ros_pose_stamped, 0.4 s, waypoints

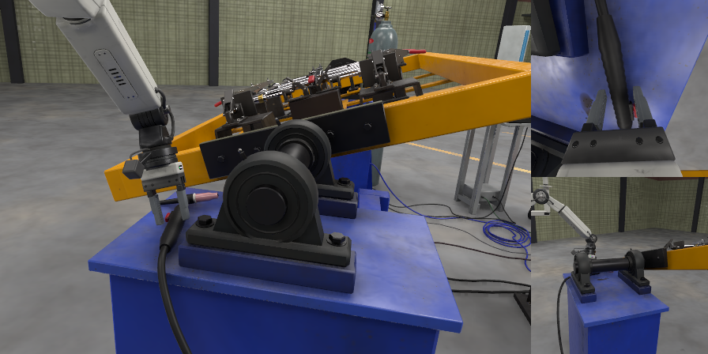R 531 313 32, 8 -33 -94, -80 54 -26, 39. Camera 287 -360 343, 52 79 -31, 84 -54 4
pose: {position: {x: 0.5310, y: 0.3134, z: 0.0325}, orientation: {x: 0.448, y: -0.877, z: 0.169, w: 0.040}}
gripper: {position: 0.0386}

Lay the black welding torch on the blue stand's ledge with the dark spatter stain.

pose: {position: {x: 0.5084, y: 0.3178, z: 0.1033}, orientation: {x: 0.448, y: -0.877, z: 0.169, w: 0.040}}
